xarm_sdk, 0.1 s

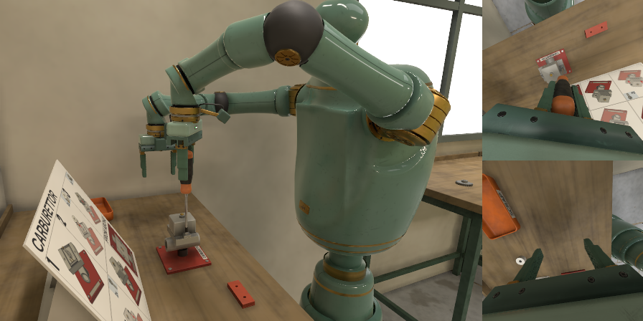R 532 -261 158, 1 0 -100, -98 -18 0, 80. L 477 42 236, 1 0 -100, 41 91 0, 29. Base. Camera 549 777 444, -26 -94 -23, -97 26 3
right.set_servo_cartesian([532.1, -261.3, 157.7, -179.7, -0.2, -79.5])
right.set_gripper_position(615)
left.set_servo_cartesian([476.8, 41.6, 236.1, 179.8, 0.2, 155.8])
left.set_gripper_position(223)
base.move(0.0, 0.0, 0.0)

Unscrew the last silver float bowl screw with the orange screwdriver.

right.set_servo_cartesian([532.7, -261.2, 157.4, -179.8, -0.2, -79.5])
left.set_servo_cartesian([477.9, 42.3, 233.6, 179.8, 0.2, 183.8])
left.set_gripper_position(0)
base.move(0.1, 0.2, 0.0)
